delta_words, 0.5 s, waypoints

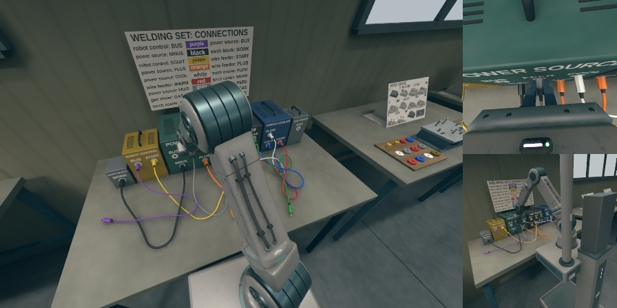R -191 547 602, -18 85 49, 94 0 34, 14. Base. Camera 681, 0 67 74, 100 0 0

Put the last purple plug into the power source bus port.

R right 1 up 2 near 2 open 15
